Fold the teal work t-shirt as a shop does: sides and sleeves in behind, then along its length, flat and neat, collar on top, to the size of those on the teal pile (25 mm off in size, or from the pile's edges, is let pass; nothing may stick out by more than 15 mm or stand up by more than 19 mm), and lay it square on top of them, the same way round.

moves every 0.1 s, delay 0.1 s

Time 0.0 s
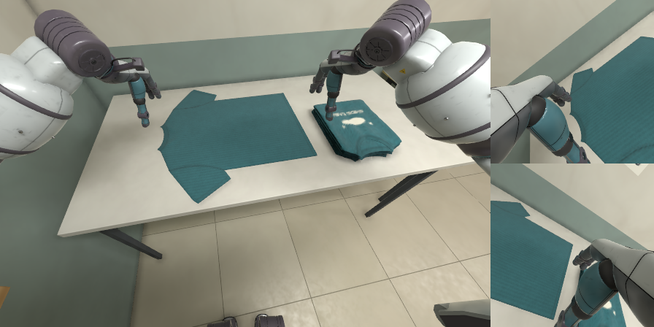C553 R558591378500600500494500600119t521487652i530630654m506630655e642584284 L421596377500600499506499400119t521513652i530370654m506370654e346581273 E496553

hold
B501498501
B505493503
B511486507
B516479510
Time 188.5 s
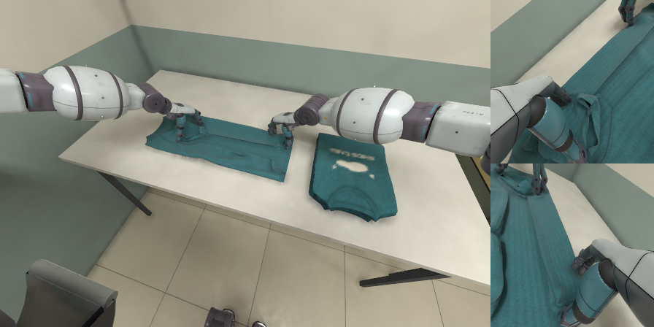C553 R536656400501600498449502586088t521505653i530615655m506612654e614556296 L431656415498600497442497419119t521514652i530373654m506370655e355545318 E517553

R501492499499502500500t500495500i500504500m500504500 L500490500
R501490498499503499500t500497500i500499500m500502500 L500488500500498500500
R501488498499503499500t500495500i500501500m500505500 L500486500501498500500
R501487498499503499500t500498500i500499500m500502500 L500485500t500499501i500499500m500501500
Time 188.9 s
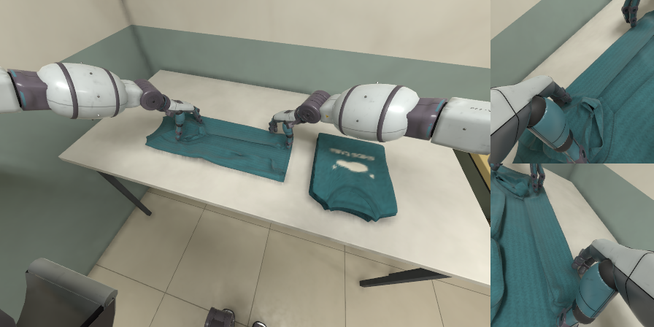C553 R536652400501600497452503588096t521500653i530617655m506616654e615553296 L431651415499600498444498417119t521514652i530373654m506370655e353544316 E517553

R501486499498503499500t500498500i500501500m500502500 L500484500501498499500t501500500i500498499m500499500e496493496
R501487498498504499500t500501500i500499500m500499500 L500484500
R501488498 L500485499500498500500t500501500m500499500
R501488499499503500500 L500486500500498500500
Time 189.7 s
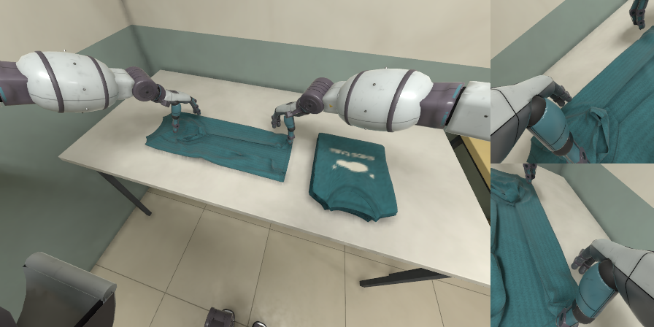C553 R537643398503600494460507591094t521501653i530616655m506616654e617546296 L431640415500600500447500415119t521514652i530371653m506370655e350541313 E517553

hold
L500499500
hold
hold
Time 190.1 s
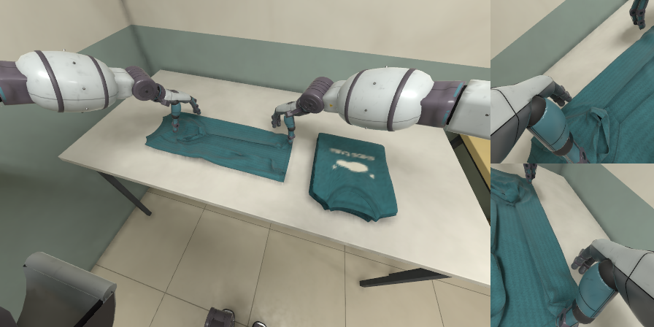C553 R537643398503600494460507591095t521500653i530616655m506616654e616546296 L431640415500600500447500415119t521514652i530371653m506370655e349541313 E517553

Lt500501500i500498500
Lt500507497i500490496m500495497
Lt500518491i500481489m500485491
Lt502525484i500477483m500475483
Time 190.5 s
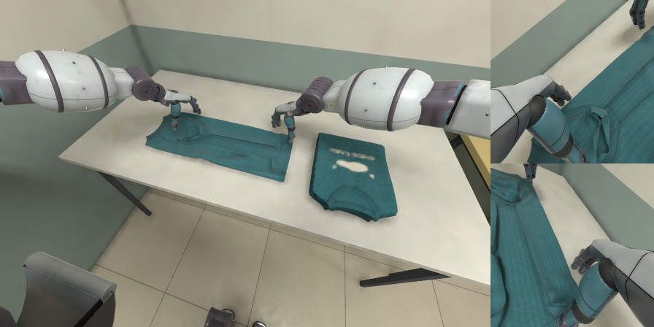C553 R537643398503600494460507591095t521500653i530616655m506616654e617546296 L431641415500600500447500415119t521521649i530361649m506364651e349541313 E517553

Lt503524481i500480482m500476481
Lt499514487m500486487
Lt498505493i500494493m500494493
hold
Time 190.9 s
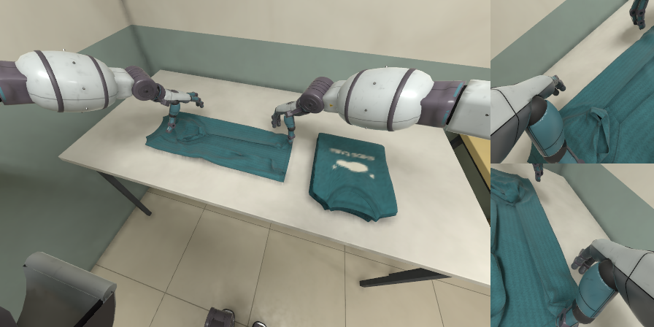C553 R537643398503600494460507591095t521500653i530616655m506616654e617546296 L431640415500600500447500415119t522544631i530341631m506341633e349541313 E517553

hold
R502500500498501500500t500502500i500498500m500498500 L499501501500499500500t500497502i500503503m500503503
R504500500497502499500t500504500m500499500 L498502502500498500500t500493506i500507507m500507507
R505500500496503498500t500501500i500499500m500499500 L498502503499498501500t500491510i500510510m500510510
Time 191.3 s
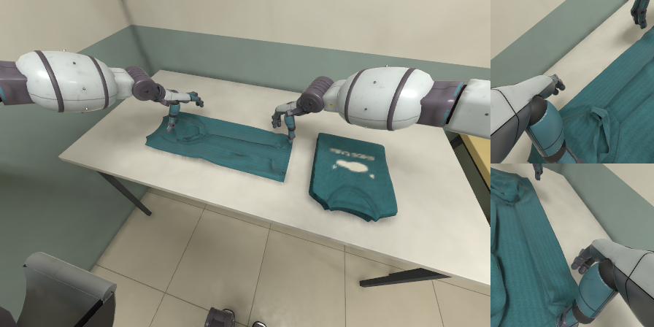C553 R538643398503600492461509592092t522502653i530614655m506615654e616546296 L431641416500600500448500415119t521542632i530343633m506343635e349541313 E517553

R505500499495504498500t500503500i500497500m500496500 L497502503499498501500t500489510i500511510m500511510
R507500499494505498500t500505500i500495500m500495500 L497502504499497500500t500489508i500511509m500511509
R508501499494505498500t500506500i500494500m500494500 L496502504499497500500t500490505i500511508m500511508
R507501499494505498500i500495500m500495500 L496502505499497501500t500494503i500511507m500511507
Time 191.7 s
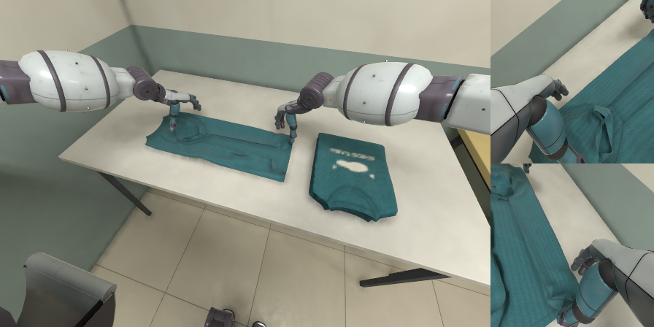C553 R541643397505598483468518593082t522507653i530610655m506610654e614545297 L429642417500600498451498413119t521528644i530357646m506357647e350541314 E517553

R507501499494505498500t500505500i500494500m500494500 L496502505500497501500t500496502i500511507m500511507
R508501500494504498500t500507500i500495500m500495500 L497502504500497500500i500506503m500506503
R507501499494504498500t500510500i500494500m500494500 L497502503499498500500t500497502i500505503m500505503
R506501499494504498500t500509500i500495500m500495500 L497502503499498501500t500494504i500504502m500503502
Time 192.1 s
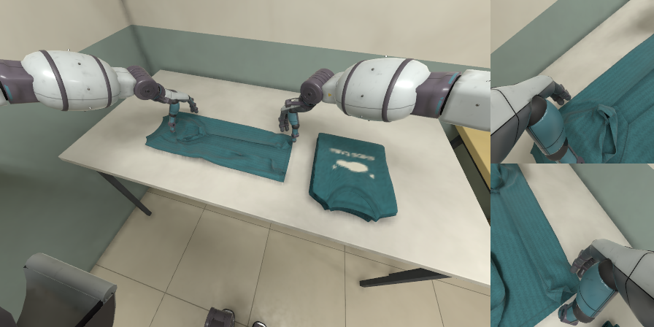C553 R544644396506596474475527593068t522514653i530603655m506603654e612544299 L428643419499600497455497411119t521523646i530367652m506367653e351541315 E517553

R505501499495504498500t500503500i500495500m500495500 L498501503t500491505m500503501
R503501500t500502500i500495500m500495500 Lt500497501i500504501m500502500
Rt500499500i500499500m500499500 L499500501t500496500i500505501m500503500
R500500500t500505500i500497500m500499500 Lt500498501i500499500m500499500
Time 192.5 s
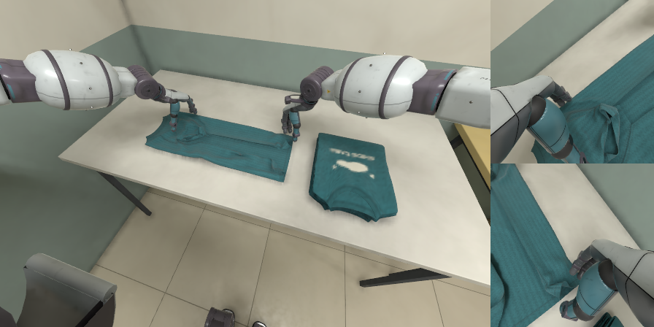C553 R546644396507595469478532592058t522519653i530597655m506597655e611544300 L427643420498600497456496410119t521516650i530373654m506371654e352541315 E517553

Rt500501500m500498500 Lt500500501i500499500m500500501
Rt500502500m500498500 Lt500503499i500498499m500499500
R501501500499501499500 Lt500499501
R503502500498502499500t499500500 Lt500497501i500499500m500501500
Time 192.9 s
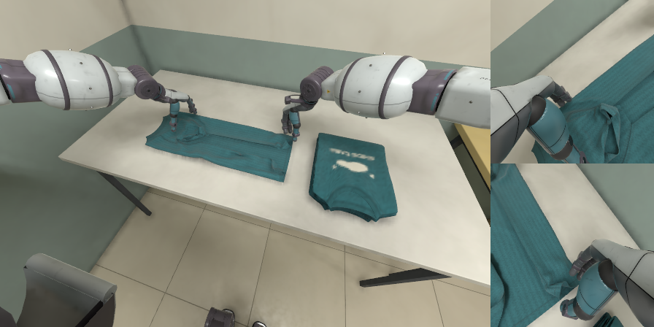C553 R546644396507595469479532592054t522521653i529595655m506596655e610544300 L427643420498600497456496410119t521517650i530371653m506370655e352541316 E517553

R502502500t500504500i500497500m500499500 Lt500495502i500501501m500499500
R502503500499501500500t500501500i500499500 L500501500t500498501i500500501
R501503500t500502500i500498500 Lm500499500
R501504500m500498500 L500501500
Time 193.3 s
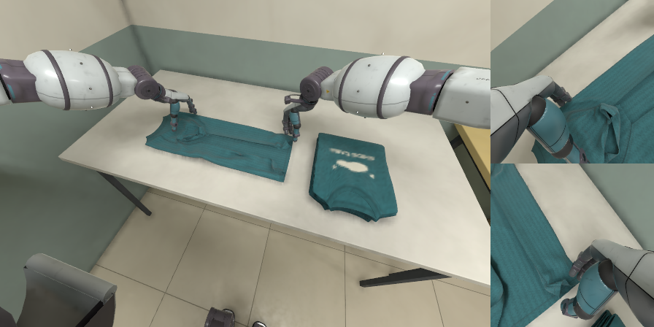C553 R547645396507594467481534592051t522523653i529594655m506595654e610545301 L427643420498600497456496410119t521514652i530371654m506369655e352541316 E517553

R500504500 L500501500
R500505499 L499501500
R500505499 L499501500
R500505500
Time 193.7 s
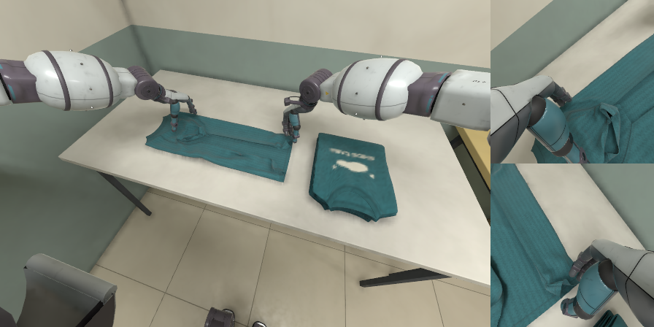C553 R547647396507594467481534592050t521523653i529593655m506593654e610546301 L427644420498600497456496410119t521514652i530371654m506369655e352542316 E517553

R500503501
R500503500 L500501500
hold
hold
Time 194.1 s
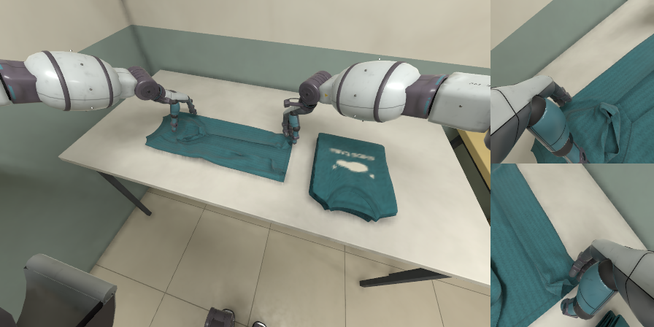C553 R547649396507594467481534592050t521523653i529593655m506593654e609547301 L427644420498600497456496410119t521514652i530371654m506369655e352542316 E517553

hold
R500503500 L500500500500499500500t500499500i500501500m500502499
R500506500 L500501500500498500500t500498501i500502501m500501500
R500507500 L499502500500498500500t500494502i500504501m500502500
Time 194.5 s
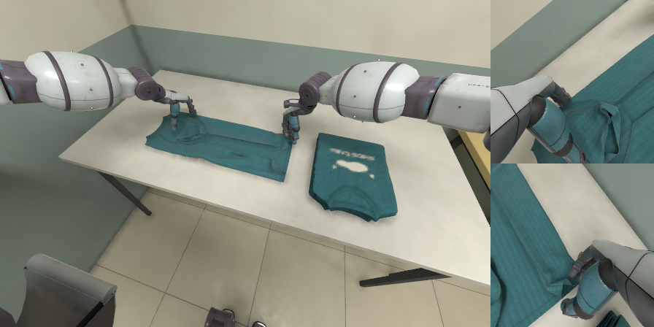C553 R547650396507594467481534592050t521523653i529593655m506593654e609547301 L427644420498600497457496410119t521513652i530375655m506371654e352542316 E517553

R500506500 L499503500500497500500t500499500i500500499m500503500
R500505500 L498503500500497500500t500497501i500503500m500505500
R500504500 L499504499500498500500t500496500i500503499m500505500
R500503500 L499505500500498500500t500494500i500503500m500505500
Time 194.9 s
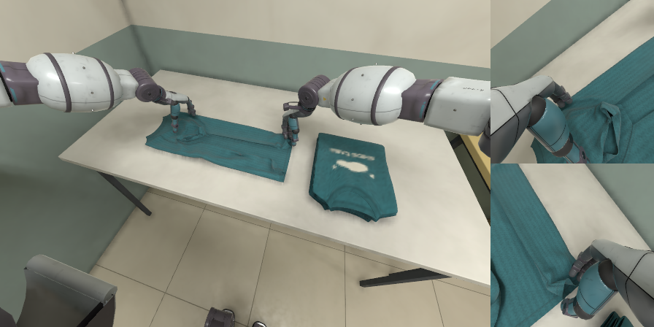C553 R547652396507594467481534592050t521523653i529593655m506593654e609549301 L426646419499600497461496408111t521508653i530378655m506375654e352542316 E517553

L499506500t500498500i500501500m500501500
R500501499 L499506500t500495501i500504501m500503500
R501500497 L500506500t500499500i500501500m500501500
R501499495 L500507500t500495500i500502500m500502500e502499502
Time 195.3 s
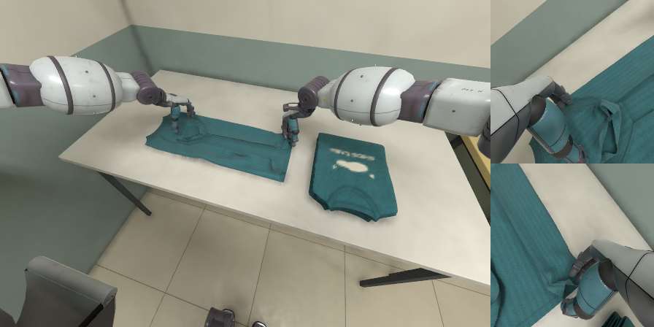C553 R547652395507594467481534592050t521523653i529593655m506593654e609549301 L426648419499600497462496408102t521503654i530382655m506379654e352543316 E517553

R501499494 L500508500t500492501i500504501m500503501e503499503
R501499494 L500508500t500502500i500499500m500501500
R502498495 L500509499
R501497495 L500509500
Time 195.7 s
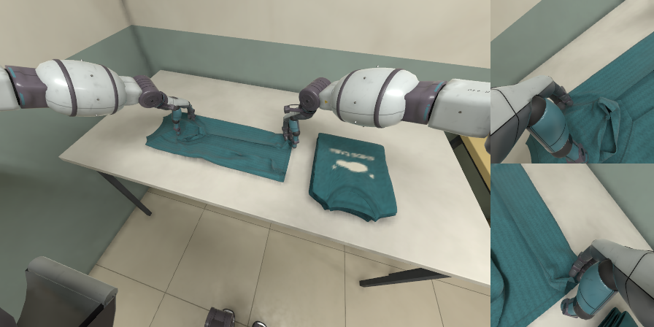C553 R548652393507594467481534592050t521523653i529593655m506593654e611548300 L426652420499600497462496408101t521502654i530382655m506380655e353544317 E517553

R501496494 L500509500
R501497493 L500508500
R501497493 L500507500
R501497493 L500506500
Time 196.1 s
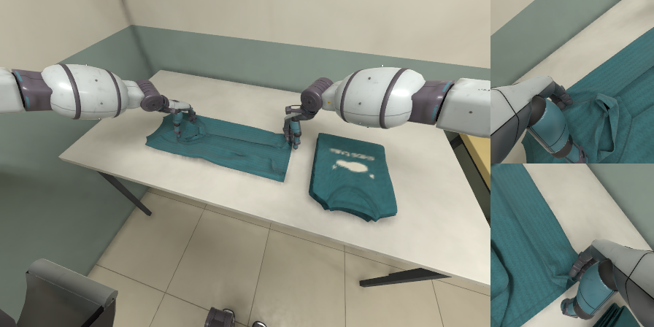C553 R548651390507594467481534592050t521523653i529593655m506593654e613547298 L426656420499600497462496408103t521504654i530381655m506380654e354545318 E517553

R502498493 L500505500
R502499492 L500503500
R502499492
R502499491
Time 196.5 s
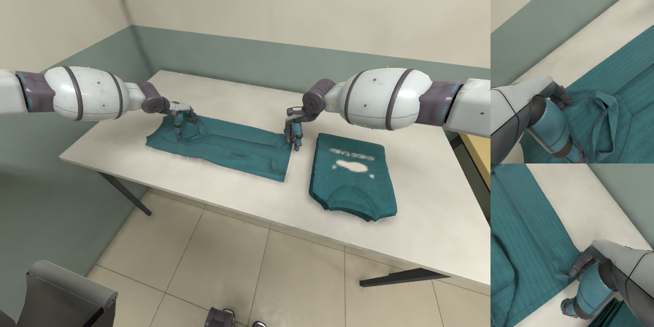C553 R549650387507594467481534592050t521523653i529593655m506593654e616545296 L426657420499600497462497408103t521504654i530381655m506380654e355546319 E517553

R502500490e505495497
R502500490
R502500489
R503500488
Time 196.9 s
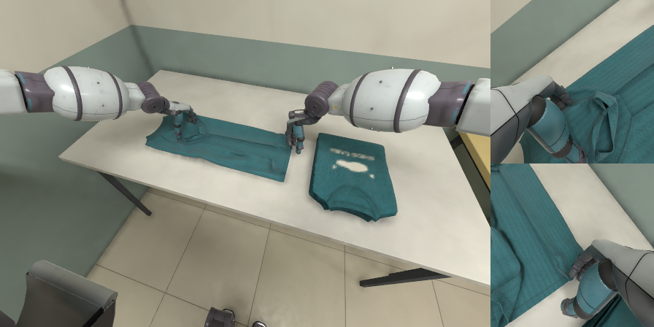C553 R550650382507594467481534592050t521523653i529593655m506593654e619543294 L426657420499600497462497408103t521504654i530381655m506380654e355546318 E517553

R503501487500501500500 Lm499500500
R502501488501501500500
R501500488501501501500
R502498489502502501500
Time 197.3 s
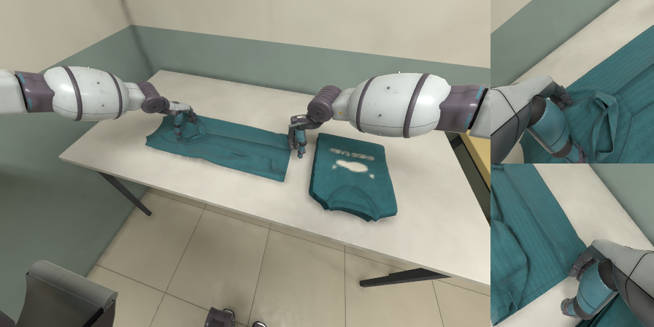C553 R550650376506595468482532593050t521523653i529593655m506593654e623543290 L426657420499600497462497408103t521504654i530381655m505380654e355546318 E517553

R501496489503502500500
R500493488504502500500
R500492488504503501500 Lm500499501
R499491489504503501500
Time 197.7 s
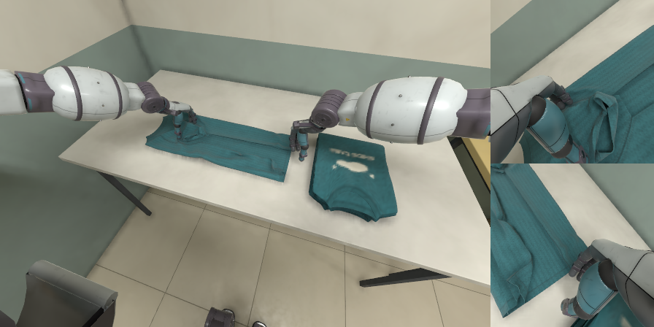C553 R551647372504596474485527595050t521523653i529593655m506593654e628541286 L426657420499600497462497408103t521504654i530381655m505380654e355546318 E517553

R498491490504503501500
R496491491505503501500e507494492 Lt500499500m500501500
R496492491505503501500 Lt500495501i500503501m500502500
R494491492505504500500 Lt500491502i500506501m500504500
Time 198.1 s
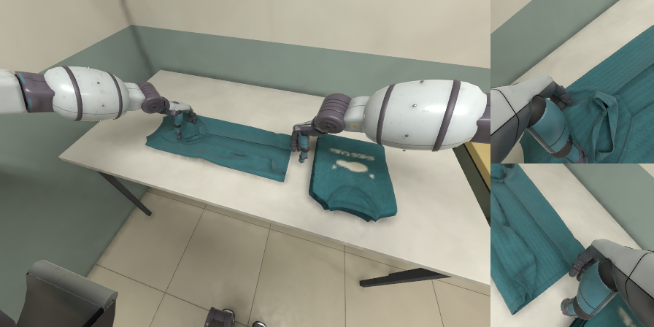C553 R549643368502598481490519598050t521523653i529593655m506593654e631539282 L426657420499600497462497408102t521503654i530381655m505380655e355546319 E517553

R493492493505504500500 Lt500492501
R496494497 Lt500496500i500503500
R499499499501501501500
Lt500501500
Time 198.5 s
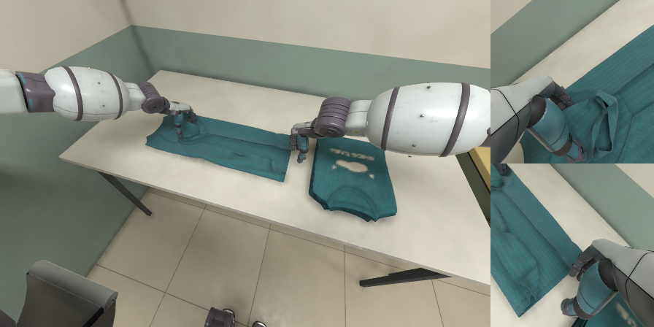C553 R548641367501599486493514599050t521523653i529593655m506593654e633539280 L426657420499600497462497408091t521496655i530386656m505383655e355546319 E517553

R500500500500500500500 Lt500502499i500499499
Lt500502499
R499500500 L500501499t500503500i500498500m500499500
L500501498t500505500i500497500m500498500
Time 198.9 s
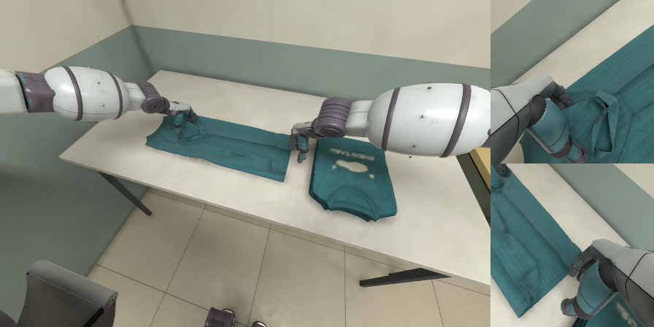C553 R547641366501599486493514599050t521523653i529593655m506593654e633539280 L426657420499600497462497408094t521498654i530384655m505383655e355546319 E517553

L499501498t500508500i500494500m500495500
L499501498t500505499m500497500
Lt500505499i500495500m501495500
L500501499t500505499i500497500m501495500
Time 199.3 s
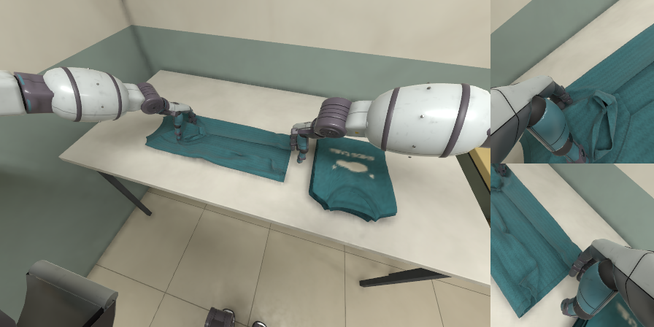C553 R547641366501599486493514599050t521523653i529593655m506593654e633539280 L426657419499600497462497408107t521505654i530378655m505378655e354546318 E517553

L499501498500500500500t500505499m501495500
Li500498500m500495500
L500501499m500496499
L500501499500499500500t500502500i500498500m500496499
